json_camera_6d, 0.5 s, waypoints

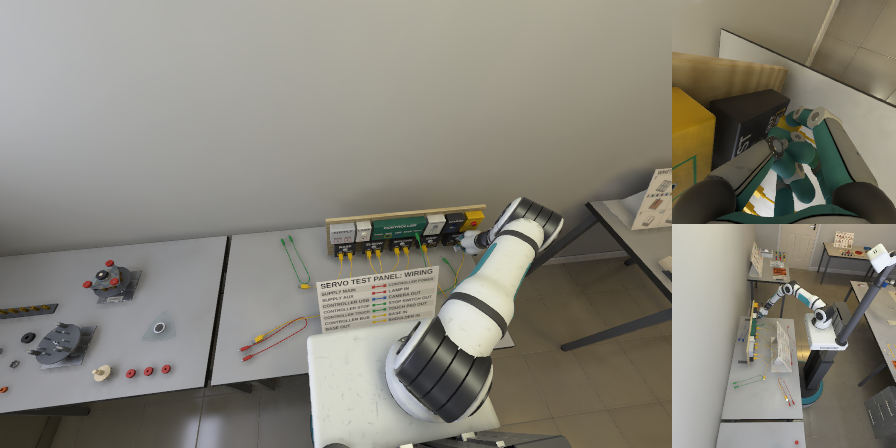R 557 90 1182, -5 14 99, -46 87 -15, 22, tips 0 33 86, 15 -3 146, -4 -10 124, -7 12 144, 18 6 102. Base. Camera 1875, 0 -60 -80
{"arm": {"position": [0.557, 0.090, 1.182], "rotation": [0.885, 0.465, -0.028, -0.463, 0.874, -0.149], "gripper": 0.022, "thumb": [0.000, 0.033, 0.086], "index": [0.015, -0.003, 0.146], "middle": [-0.004, -0.010, 0.124], "ring": [-0.007, 0.012, 0.144], "little": [0.018, 0.006, 0.102]}, "base": [0.000, 0.000, 0.000]}

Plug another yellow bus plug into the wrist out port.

{"arm": {"position": [0.557, 0.082, 1.186], "rotation": [0.886, 0.463, -0.026, -0.461, 0.875, -0.145], "gripper": 0.021, "thumb": [0.000, 0.029, 0.100], "index": [-0.005, 0.002, 0.133], "middle": [-0.013, -0.018, 0.106], "ring": [0.004, -0.005, 0.132], "little": [0.021, 0.007, 0.091]}, "base": [0.000, 0.000, 0.000]}
